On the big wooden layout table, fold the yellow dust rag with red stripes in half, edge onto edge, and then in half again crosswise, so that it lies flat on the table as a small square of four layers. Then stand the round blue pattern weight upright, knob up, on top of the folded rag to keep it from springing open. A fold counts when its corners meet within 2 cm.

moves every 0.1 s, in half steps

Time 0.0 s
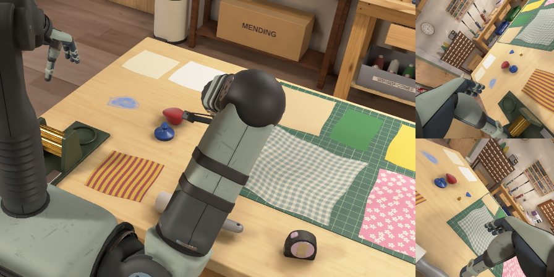C538 R534688486500600500543499590080t513490603i518589604m503590605r489590602e529601404 L434663519500600500457500410081t513510603i518411604m503411605r489410602e366618464

R500498496 L500498496
Lm500501500
Li498500500m500516499r500509501
R502500498 Li496500500m500537488r500536496
L502498498i496500500m501547468r502554473
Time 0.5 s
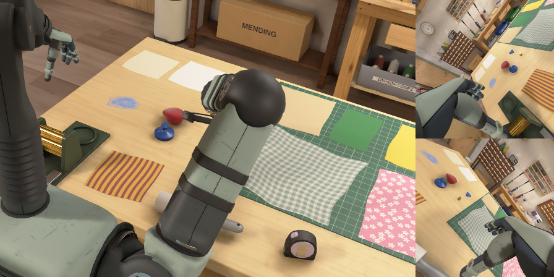C538 R534688486500600500543499590080t513490603i518589604m503590605r489590602e529601404 L434663518500600500457500410074t513510603i515411604m503437600r489433602e366618464

Li497500500m502536463r502545457
Lm501517472r502522462
Lr501504480
Lm500502494r500501493
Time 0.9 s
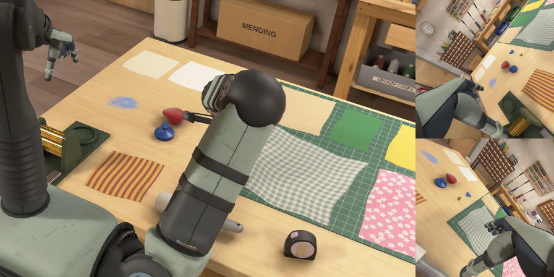C538 R534688486500600500543499590080t513490603i518589604m503590605r489590602e529601404 L434663519500600500457500410061t513510603i513411604m505464566r492467560e367618464

Lm500500496r500499495
L506508498500510500500t500497501i500503501
L516522501500524500500t500493501i500507501
L524532505500534500500t500490501i500510501
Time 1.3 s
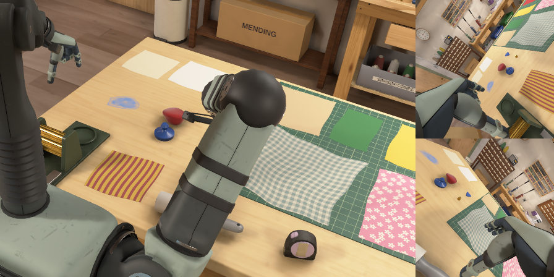C538 R534687486500600500543499590080t513490603i518589604m503590605r489590602e529601404 L436666519500600500447500415053t513506604i513417605m505463562r491466556e366619465

L526534507500536500500t500489500i500510500
L526534507500536500500t500489500i500510500
L526534505500536500500t500490500i500506500
R500498496 L524534505502536498500t500495500i500506500
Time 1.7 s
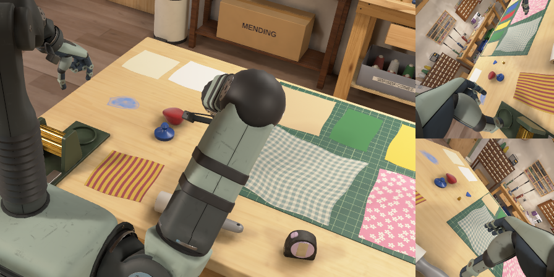C538 R534688486500600500543500590080t513490603i518589604m503590605r489590602e529601404 L442673521500600500427500431035t513493605i513427605m505463562r491466556e366623468

L526534503502536498500i500502500
L526534505500538500500t500492500i500509500m501500499r500500499
L526534505500538500500t499500500i500502500m501500500r501500500
L526534507500536500500t500499500i500503500r501500500
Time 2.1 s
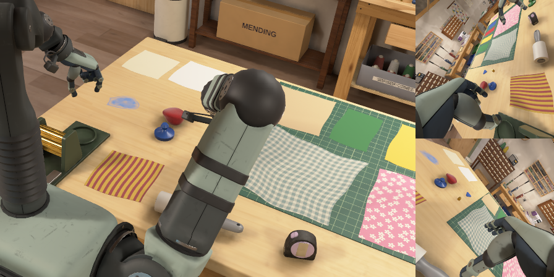C538 R534687486500600500543499590080t513490603i518589604m503590605r489590602e529601404 L447681523500600500412500453029t512489605i513433605m506463562r492466555e369627472

L526534505500536500500i500498500r500500501
L526532505500536500500
L526532505500536498500
L526536505500536498500
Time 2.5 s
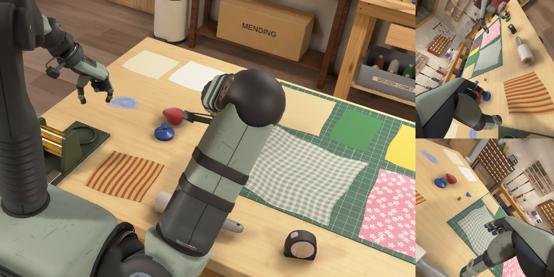C538 R534687486500600500543499590080t513490603i518589604m503590605r489590602e529601404 L452688525500600500402500478030t513490604i513432605m506463562r492466556e375629476

L528540507500536500500
L532544509500536500500
L536548509500536500500
L538552509500536500500
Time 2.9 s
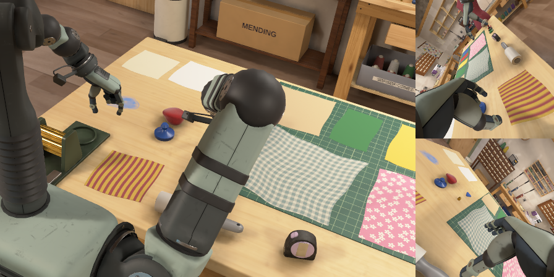C538 R534687486500600500543499590080t513490603i518589604m503590605r489590602e529601404 L459698527500600500400500504030t513490604i513432605m506463562r492466556e385632482

L540554510500536500500
L540554510500536500500
L538552511502536500500
L528538507502526498500
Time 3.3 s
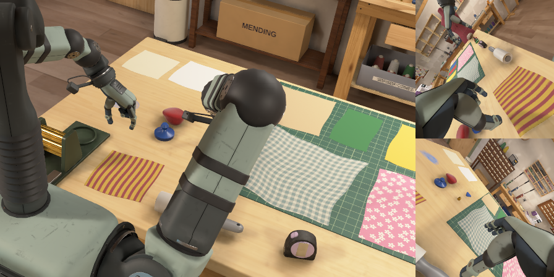C538 R534688486500600500543499590080t513490603i518589604m503590605r489590602e529601404 L467709530499600500405499530030t513490604i513432605m506463562r492466556e400638487

L512516502500512498500
hold
L498498496
hold
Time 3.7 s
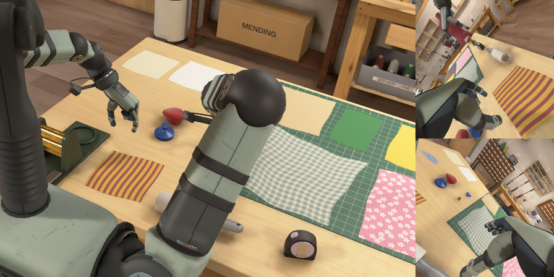C538 R534687486500600500543499590080t513490603i518589604m503590605r489590602e529601403 L468710530500600500405500532030t513490604i513432605m506463562r492466556e403640488

L503520482
L508550460500502502500
L508572444e484534509
L510576438500504500500
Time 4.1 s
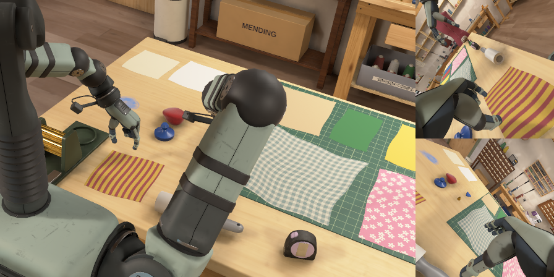C538 R534687486500600500543499590080t513490603i518589604m503590605r489590602e529601404 L470721522499600500406500533030t513490604i513432605m506463562r492466556e401643488

L506570448
L507562462
L503552478
L502542488
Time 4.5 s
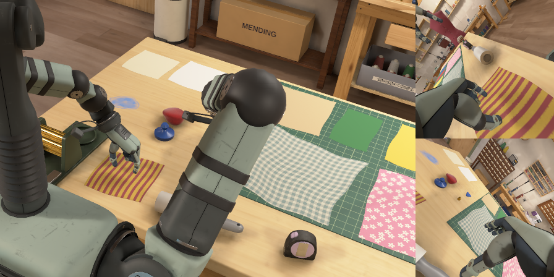C538 R534687486500600500543499590080t513490603i518589604m503590605r489590602e529601404 L471734516500600500406500534030t513490604i513432605m506463562r492466556e400649490

L500534494
L500526496
L500516498
Li499499500
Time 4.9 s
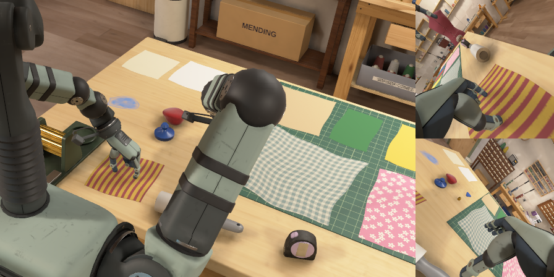C538 R534687485500600501543499590080t513490603i518589604m503590605r489590602e529601404 L471737516500600500406500534031t513491604i513432605m506463562r492466556e401652490

hold
L498512498
L498512498500500500500i499500500
L498508498t500495500i500504500
L496504498i500505500
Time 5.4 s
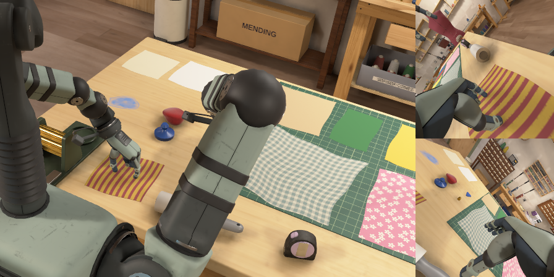C538 R534687486500600500543499590080t513490603i518589604m503590605r489590602e529601404 L471737516500600501406500534031t513491604i512433605m506463562r492466556e401652490

L498502498
Lt499495500i500505500
L498502496t499495500i500505500
hold
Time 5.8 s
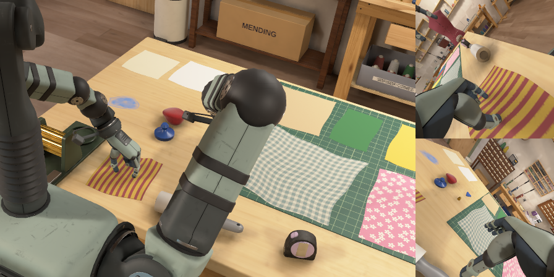C538 R534688486500600500543500590080t513490603i518589604m503590605r489590602e529601404 L471737516500600500406500534025t513488604i512438605m506463562r492466556e401652490

Lt500495500i500505500
Lt500495500i500505500
Li500505500
Lt500495500i500505500
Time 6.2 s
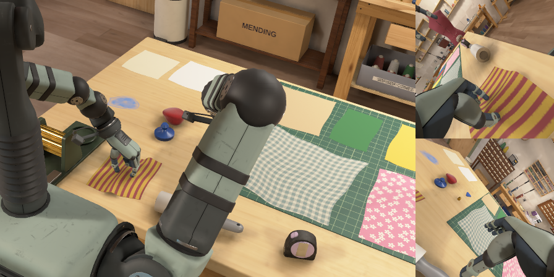C538 R534687486500600500543499590080t513490603i518589604m503590605r489590602e529601404 L471737516500600500406500534019t513485605i512442605m506463562r492466556e401652490

Lt500495500i500505500
Lt500495500i501505500
Lt500494500i501506500
Lt500494500i501506500
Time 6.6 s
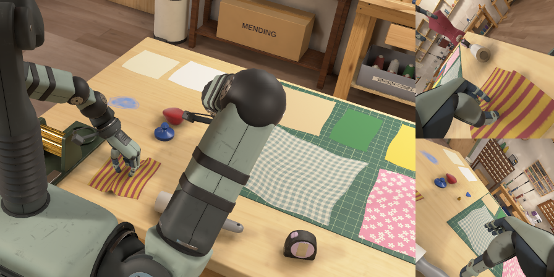C538 R534687486500600500543499590080t513490603i518589604m503590605r489590602e529601404 L471737516500600500406500534013t512481605i513447606m506463562r492466556e401652490

Lt500494500i500506500
Lt500494500i500506500
Lt500493500i501506500
Lt500493500i501507499
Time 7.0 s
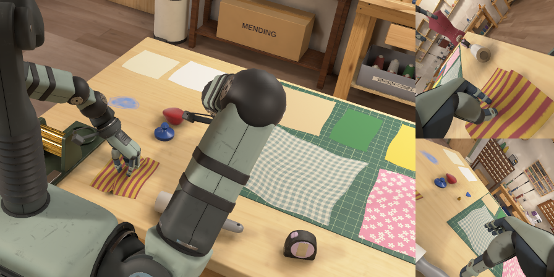C538 R534687486500600500543499590080t513490603i518589604m503590605r489590602e529601404 L471737516500600500406500534004t512475605i513453606m506463562r492466556e401652490

Lt500493499i501507498
Lt500492499i501506498
hold
Lt500496499i500501500r500500499
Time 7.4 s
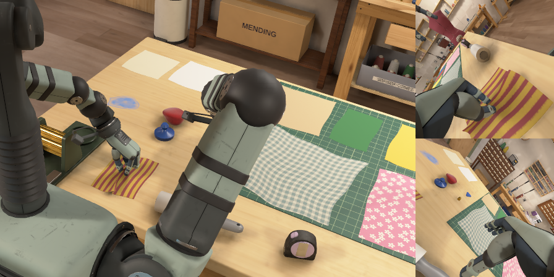C538 R534687486500600500543499590080t513490603i518589604m503590605r489590602e529601404 L471737516500600500406500534000t512470605i514458605m506463562r492466556e400652490

Lt501492498i501507498m500500498r500500498
Lt501492497m500500497r500500497
Lt501491497i501508497
Lm500500497r500500498
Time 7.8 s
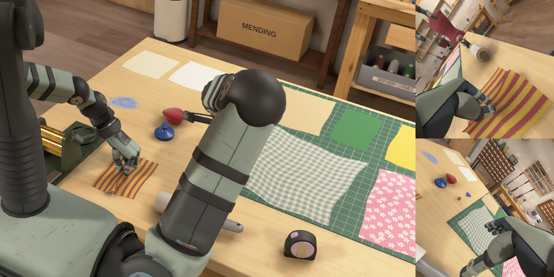C538 R534687486500600500543499590080t513490603i518589604m503590605r489590602e529601404 L471737516500600500406500534000t512471605i514458605m506463560r492466553e400652490

L498492496t501492498i501506498m500500497r500500498
L494476498t501493498r500500498
L488460502i501505498r500499498
L480454505
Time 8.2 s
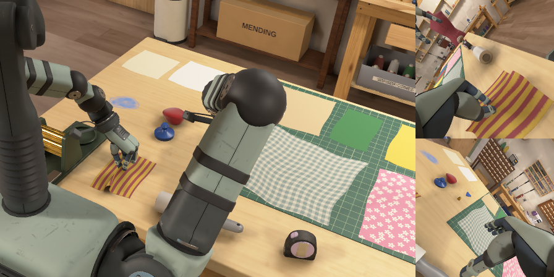C538 R534688486500600500543500590080t513490603i518589604m503590605r489590602e529601404 L469732516500600500406500534000t512471605i514459605m506463557r492466551e399649490

L476458505
L474462505t501492498m500500501r500500501
L482472503
L496478500500500504500
